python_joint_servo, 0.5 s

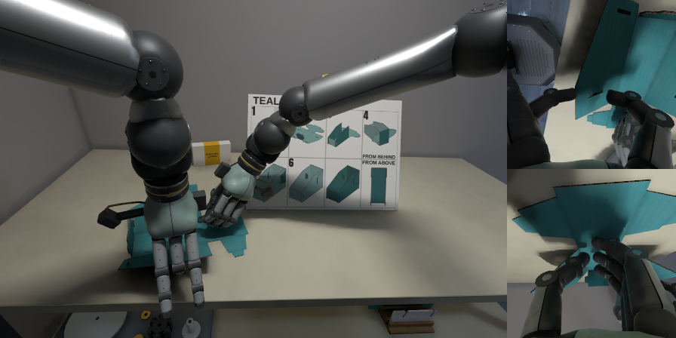R joints 91 15 -118 83 -29 17 -17, 558 94 32, -2 58 -82, -100 -4 -1, 3, tips 0 -11 145, 23 9 146, 0 10 147, -23 10 147. L joints 100 37 -115 118 -70 -4 -9, 454 168 54, 5 0 -100, 100 3 5, 37, tips 0 28 129, 23 -102 130, 0 -26 130, -23 -103 129. Torso joints 707. Base. Camera 149 141 409, 81 -28 -52, -30 -95 6
right.servo_j([1.589, 0.257, -2.058, 1.448, -0.504, 0.288, -0.302])
right.gripper.move(0.003)
right.move_thumb(0.000, -0.011, 0.145)
right.move_index(0.023, 0.009, 0.146)
right.move_middle(0.000, 0.010, 0.147)
right.move_ring(-0.023, 0.010, 0.147)
left.servo_j([1.751, 0.638, -2.001, 2.053, -1.214, -0.067, -0.160])
left.gripper.move(0.037)
left.move_thumb(0.000, 0.028, 0.129)
left.move_index(0.023, -0.102, 0.130)
left.move_middle(0.000, -0.026, 0.130)
left.move_ring(-0.023, -0.103, 0.129)
torso.move(0.707)
base.move(0.000, 0.000, 0.000)

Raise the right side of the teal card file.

right.servo_j([1.573, 0.254, -2.065, 1.438, -0.495, 0.284, -0.311])
right.move_index(0.023, 0.019, 0.151)
right.move_middle(0.000, 0.009, 0.147)
right.move_ring(-0.023, 0.009, 0.147)
left.servo_j([1.769, 0.635, -1.987, 2.031, -1.228, -0.037, -0.173])
left.gripper.move(0.021)
left.move_thumb(0.000, 0.027, 0.128)
left.move_index(0.023, -0.104, 0.128)
left.move_middle(0.000, -0.020, 0.129)
left.move_ring(-0.023, -0.102, 0.129)
